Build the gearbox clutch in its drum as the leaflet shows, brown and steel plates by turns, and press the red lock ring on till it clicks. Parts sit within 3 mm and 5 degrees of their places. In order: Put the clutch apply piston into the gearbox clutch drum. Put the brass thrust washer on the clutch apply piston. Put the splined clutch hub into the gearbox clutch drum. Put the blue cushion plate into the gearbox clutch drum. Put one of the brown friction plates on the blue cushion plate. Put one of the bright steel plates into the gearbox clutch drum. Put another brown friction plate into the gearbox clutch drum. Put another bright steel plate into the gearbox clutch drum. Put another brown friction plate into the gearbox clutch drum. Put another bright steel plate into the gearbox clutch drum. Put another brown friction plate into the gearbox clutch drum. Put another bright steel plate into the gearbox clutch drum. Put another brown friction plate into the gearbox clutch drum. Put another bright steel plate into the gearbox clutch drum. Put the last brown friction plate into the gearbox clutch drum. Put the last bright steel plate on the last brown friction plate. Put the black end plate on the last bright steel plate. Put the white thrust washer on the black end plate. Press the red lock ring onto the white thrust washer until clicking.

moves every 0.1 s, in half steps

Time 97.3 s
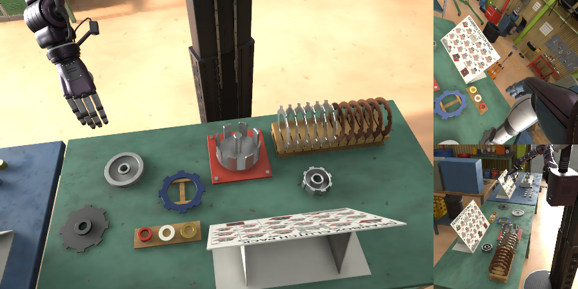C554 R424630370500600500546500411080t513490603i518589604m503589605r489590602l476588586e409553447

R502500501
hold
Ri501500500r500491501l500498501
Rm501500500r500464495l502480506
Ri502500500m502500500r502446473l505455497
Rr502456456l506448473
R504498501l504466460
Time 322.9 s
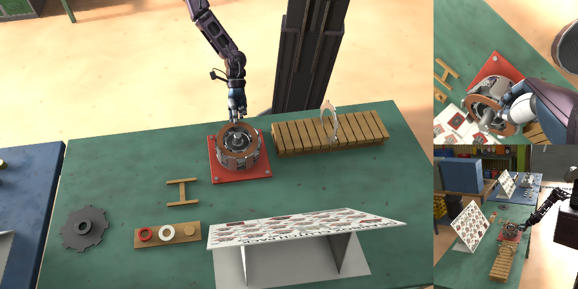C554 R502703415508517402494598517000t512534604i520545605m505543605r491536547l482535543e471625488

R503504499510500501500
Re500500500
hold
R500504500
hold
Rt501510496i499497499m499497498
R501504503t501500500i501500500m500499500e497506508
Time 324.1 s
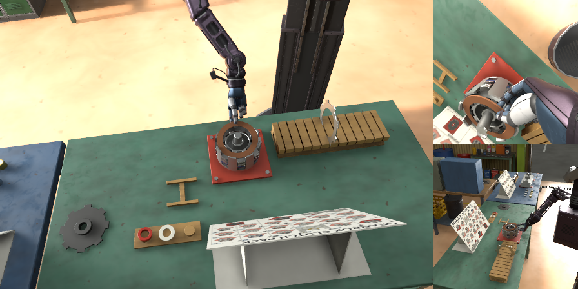C554 R502703416508520402494598520003t513530605i520547605m505543604r491536547l482535543e471625489

R498502531e490508530
R497492535506500500500i500501500m501504501e487496533
R498474531514502503500i500499501m500501501e487480525
R499456523522502503500m499501501r500500501l500499503e488462517
R501444517530502504500t500499500i500499500r500498505e490454511
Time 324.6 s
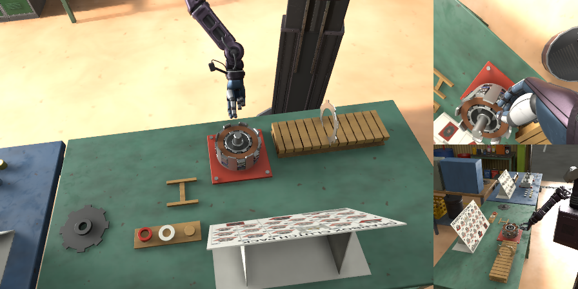C554 R501699423507528404493596528005t513530605i520548605m506548605r491536547l482535543e468622495

R501444511531500502500i499500500r500499504l500498505e493458508
R501454509525500500500e496468505
R503470505516500501500i500501500r500498503l500500502e497480503
R503486503508500501500r500498503l501500501
Rr500499503l501500501
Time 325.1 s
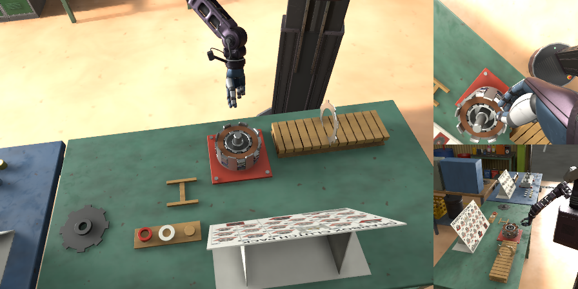C554 R501691425506545411492589545006t513529605i520548605m505549606r491533553l481533548e467616496

Rl501500501
Rl500500501
R504498499t500498500i500503500m500502500r500501501l500500501
R513496498503506497500
R526494498509512492500
R544492496515518488500
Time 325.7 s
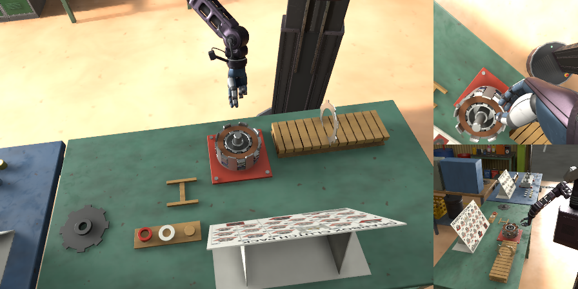C554 R503690425504547412496588547010t512528605i520551605m505551606r491534555l482533550e467615494

R555490493520524484500
R562488491523528482500
R562488491523528481500
R564486492523528481500
R561486493522528480500
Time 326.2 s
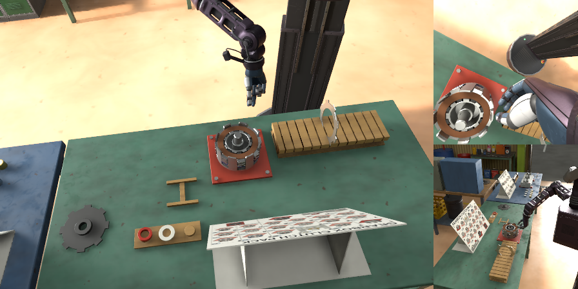C554 R516688423494563423521577561011t512528605i520552605m505551606r491534555l482533550e473614482

R561486493522528480500
R561488493523528481500
R561488493523528481500
R562488491523528481500
R560488491522528480500
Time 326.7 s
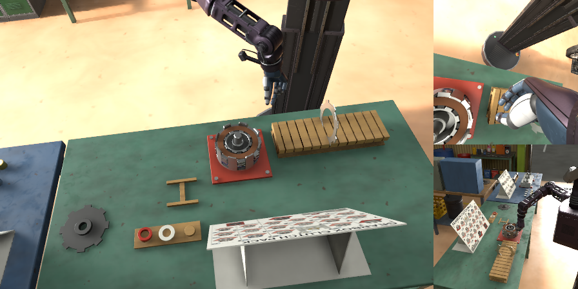C554 R531685422488578439548558565011t512528605i520552605m505551606r491534555l482533550e480614471

R559488493521528482500e529496465
R559488493523528482500
R560486491523528481500
R562488491522528480500
R559490493522528480500
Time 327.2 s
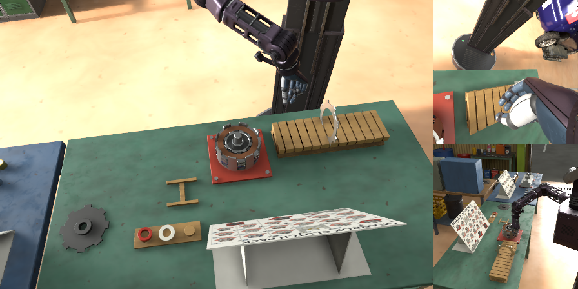C554 R545683420489590458571536560011t512528605i520552605m505551606r491534555l482533550e487614463

R559488495522528480500
R558488492522528480500
R559490493522526480500
R559488493522528480500
R559490493523528481500e525510483
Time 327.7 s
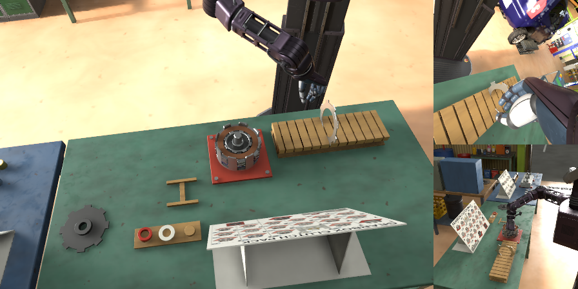C554 R559681419498597478588512546011t512528605i520552605m505551606r491534555l482533550e494619458

R558488492523528482500e524510485
R558490492521528482500e523518487
R557490494522528480500e520522490
R557490494522528480500e520520490
R555494493521528482500e520518490
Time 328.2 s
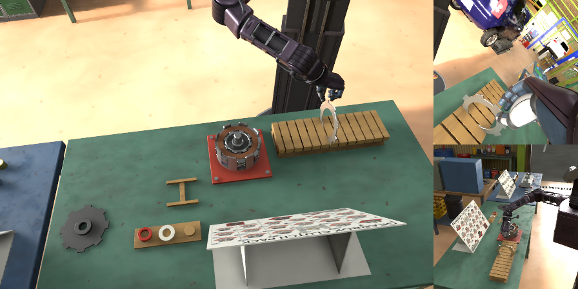C554 R574678417511599496597490523011t512528605i520552605m505551606r491534555l482533550e500622454

R542508495515520486500
R525522500509512492500
R510520501
hold
hold
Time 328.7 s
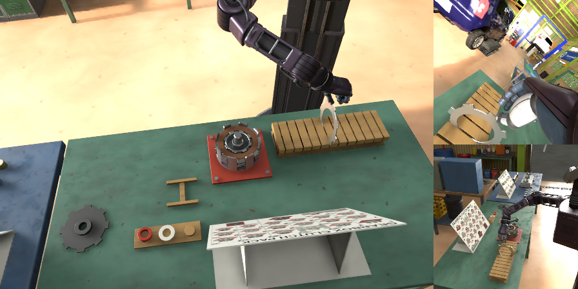C554 R579681416517599503598483513011t512528605i520552605m505551606r491534555l482533550e502627453

R504498501
hold
R504506501
R504522501
R506536500
R506544500
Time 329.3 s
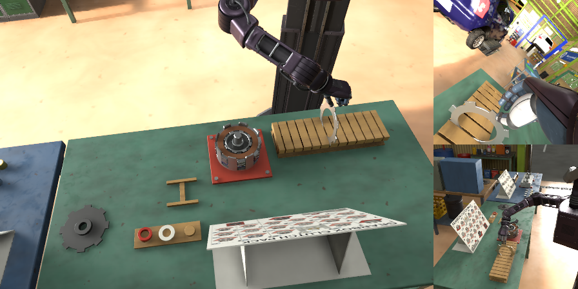C554 R580685416517599502598483513011t512528605i520552605m505551606r491534555l482533550e503629453

R504542501
R501532503
R501520503t500506500i500496500m500494500
R504510501500500500500
Rt500506500i500496500m500494500
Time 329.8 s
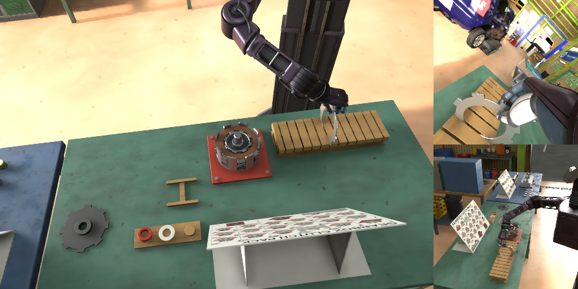C554 R580692416517599502598483513004t512531605i520549605m505547606r491534555l482533550e505634454

Rt500502500i500495500m500495499
Rt500500499
Ri500495500m500499499
R501500503t501508498i499499499m500497498
Rt501516495i498496498m500494497r500500498l500500499
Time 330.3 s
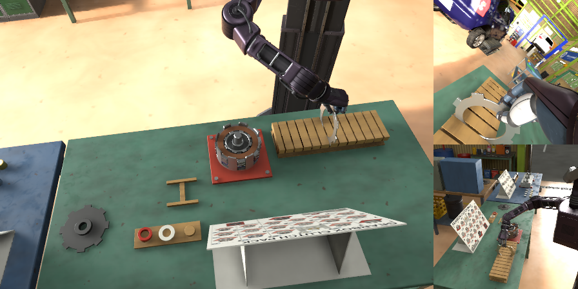C554 R580692416517598502598483513001t513531605i520544606m505544605r491534555l482533550e505634454

Rt502523491i498493496m499491495l501500498
Rt502522491i498491496m499489495r500500497
Rm499489494l501500498
R504498501r500500498l501500498
Rr500500498
Rr500500498l500500498
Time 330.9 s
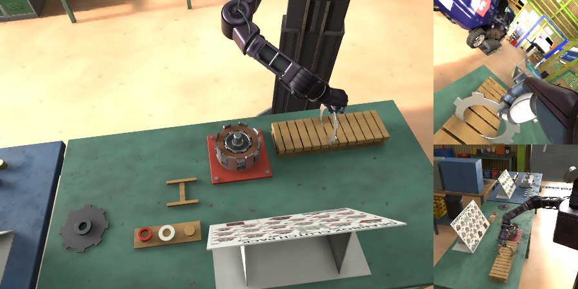C554 R580692416517598502598483513000t513534604i520544605m508544606r492534551l483533546e505634454

R505498504
Rm497489493r500500498l500500498
hold
hold
Rm500489494r500501498l500501499
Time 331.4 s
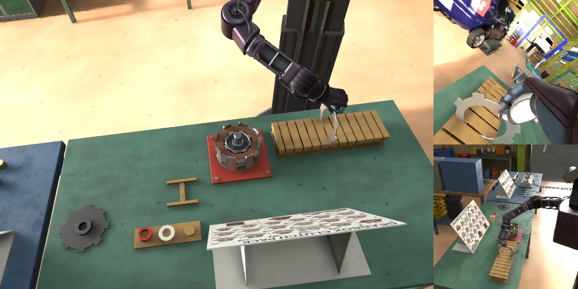C554 R580692416517599502598483513000t512533605i520544605m503544605r492534549l482533544e505634454

R504494501
R504474501e495480496
R504448501e489464496
R501418503499498502500e485444493
R495406503498496506500
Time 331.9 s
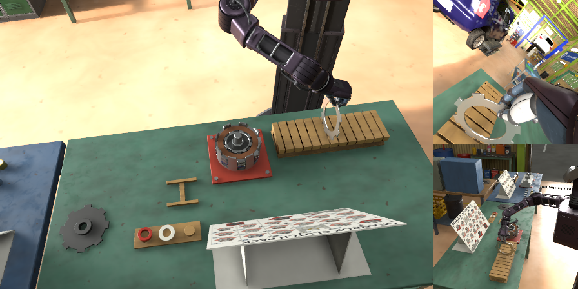C554 R580681416516599502598484514000t512533605i520544605m503544605r492534548l482534544e503628453

R482430502495488515500
R470462500494480523500
R464484500492474529500
R462492500491472533500
R460494501488472534500
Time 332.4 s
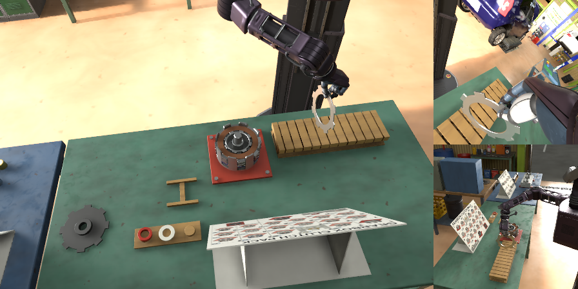C554 R571674416495600497595506532000t512533605i520544605m503543605r492534548l482534544e504616451

R461496504488472534500
R461494504487472532500
R459496503485474531500e505462497
R459496503483474530500
R461496504482472530500
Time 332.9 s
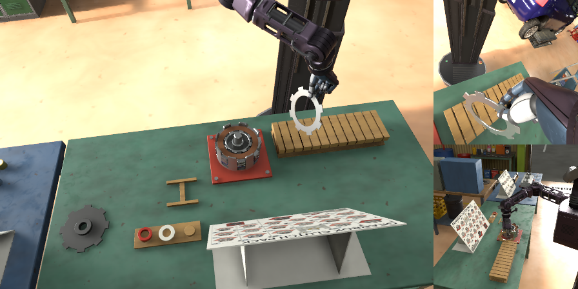C554 R559673416472594481580534549000t512533605i520544605m503543605r492534548l482534544e505608450

R461494504480472527500
R458496505480472527500
R458496505478474526500
R458496505476474526500t502522490m501491495r500501499l500501499
R458496505476474526500e485474512
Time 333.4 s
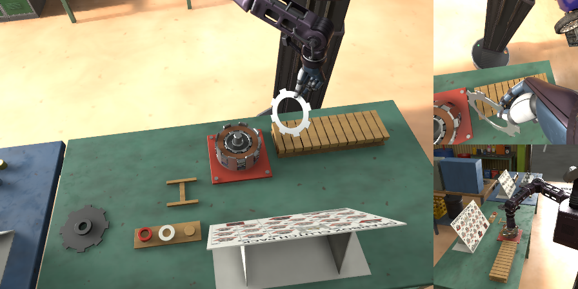C554 R548672415460580456557559557000t512533605i520544605m503543605r492535547l482535543e502602452

R458498505475472523500e485474514
R456498504475472523500
R458500507473472523500
R456502506472474520500
R456504504472474520500
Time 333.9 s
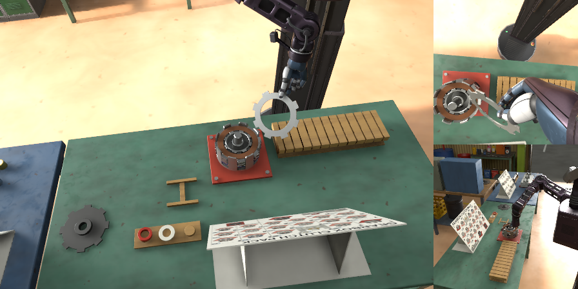C554 R536672415460560431531580551000t512533605i520544605m504543605r492535547l482535543e497598456

R454508504471474518500
R454512504469472517500t501522490r499501500
R454516505470472515500
R454520505468472513500
R454522504467472510500e443548550
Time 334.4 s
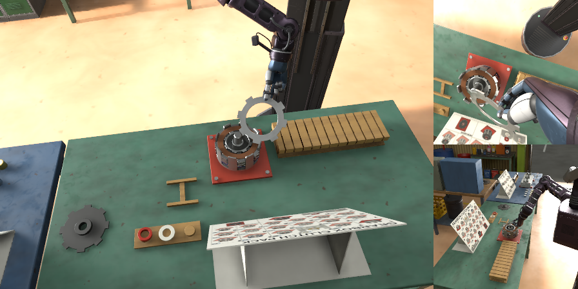C554 R525676415473535411510594534000t512533605i520544605m504543605r491536547l482535543e487601464

R454526504465472509500e436572565
R453526503465474509500
R451526502466474507500e439580591
R453526501465472505500e445576600
R449526502465472505500e456564599
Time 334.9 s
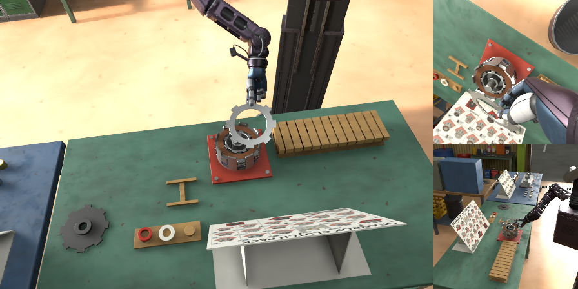C554 R514682415493507400501600507000t512533605i520544605m504543605r491536547l482535543e473618482

R449524500463472504500
R451528500465474503500
R456540500468476502500
R462550500474478502500
R478562501485486501500
